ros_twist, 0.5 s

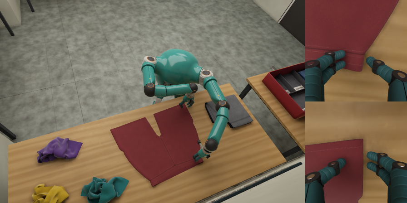R 304 135 829, 0 0 -100, -58 82 0, 41, tips 0 -29 145, 12 29 146, -12 29 146. L 693 299 828, 0 0 -100, -60 80 0, 40, tips 0 29 145, 12 -29 146, -12 -29 146. Base. Camera 1202 -22 2130, -55 -7 -83, -24 97 8

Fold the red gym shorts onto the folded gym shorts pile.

right_twist: {linear: {x: 0.000, y: 0.000, z: -0.005}, angular: {x: 0.00, y: 0.00, z: 0.00}}
right_gripper: {position: 0.046}
right_thumb: {thumb_x: 0.000, thumb_y: -0.005, thumb_z: 0.000}
right_index: {index_x: 0.000, index_y: 0.004, index_z: 0.000}
right_middle: {middle_x: 0.000, middle_y: 0.004, middle_z: 0.000}
left_twist: {linear: {x: 0.000, y: 0.001, z: -0.008}, angular: {x: 0.00, y: 0.00, z: 0.00}}
left_gripper: {position: 0.046}
left_thumb: {thumb_x: 0.000, thumb_y: 0.009, thumb_z: 0.002}
left_index: {index_x: 0.000, index_y: -0.006, index_z: 0.002}
left_middle: {middle_x: 0.000, middle_y: -0.006, middle_z: 0.002}
cmd_vel: {linear: {x: 0.000, y: 0.000}, angular: {z: 0.000}}
